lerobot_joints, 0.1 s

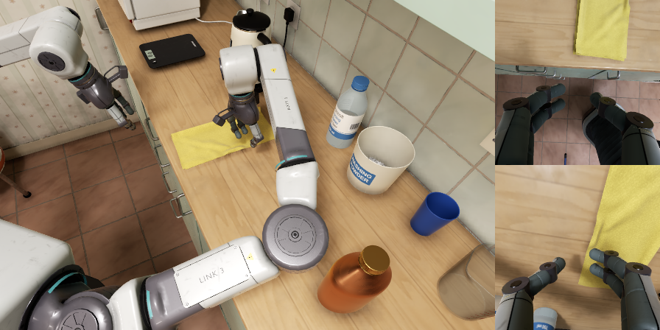R joints 134 56 -98 84 -85 101 150, 648 -342 79, 10 -9 -99, 54 84 -2, 33, tips 0 -25 146, 12 24 147, -12 24 147. L joints 124 24 -76 93 -85 90 -63, 565 -40 124, 25 -24 -94, -71 -71 0, 33, tips 0 26 146, 12 -24 146, -12 -24 146. Torso joints 105. Camera 88 -501 700, 59 16 -79, 31 -95 3
{"right_j1.pos": 133.7, "right_j2.pos": 56.0, "right_j3.pos": -98.0, "right_j4.pos": 84.1, "right_j5.pos": -85.2, "right_j6.pos": 101.1, "right_j7.pos": 150.0, "right_grip.pos": 26, "right_thumb_x.pos": 0.0, "right_thumb_y.pos": -25.4, "right_thumb_z.pos": 145.7, "right_index_x.pos": 11.5, "right_index_y.pos": 24.1, "right_index_z.pos": 146.7, "right_middle_x.pos": -11.5, "right_middle_y.pos": 24.5, "right_middle_z.pos": 146.7, "left_j1.pos": 123.9, "left_j2.pos": 23.7, "left_j3.pos": -76.4, "left_j4.pos": 92.8, "left_j5.pos": -84.7, "left_j6.pos": 90.3, "left_j7.pos": -63.5, "left_grip.pos": 26, "left_thumb_x.pos": 0.0, "left_thumb_y.pos": 25.9, "left_thumb_z.pos": 145.7, "left_index_x.pos": 11.5, "left_index_y.pos": -24.3, "left_index_z.pos": 146.4, "left_middle_x.pos": -11.5, "left_middle_y.pos": -24.5, "left_middle_z.pos": 146.5, "t1.pos": 104.6}

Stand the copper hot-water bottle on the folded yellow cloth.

{"right_j1.pos": 128.1, "right_j2.pos": 54.7, "right_j3.pos": -94.0, "right_j4.pos": 81.6, "right_j5.pos": -87.3, "right_j6.pos": 102.1, "right_j7.pos": 149.0, "right_grip.pos": 26, "right_thumb_x.pos": 0.0, "right_thumb_y.pos": -25.5, "right_thumb_z.pos": 145.8, "right_index_x.pos": 11.5, "right_index_y.pos": 24.5, "right_index_z.pos": 146.5, "right_middle_x.pos": -11.5, "right_middle_y.pos": 24.9, "right_middle_z.pos": 147.0, "left_j1.pos": 120.8, "left_j2.pos": 23.2, "left_j3.pos": -75.8, "left_j4.pos": 91.3, "left_j5.pos": -86.2, "left_j6.pos": 90.7, "left_j7.pos": -64.9, "left_grip.pos": 27, "left_thumb_x.pos": 0.0, "left_thumb_y.pos": 26.0, "left_thumb_z.pos": 145.7, "left_index_x.pos": 11.5, "left_index_y.pos": -25.1, "left_index_z.pos": 146.1, "left_middle_x.pos": -11.5, "left_middle_y.pos": -24.2, "left_middle_z.pos": 146.6, "t1.pos": 125.1}
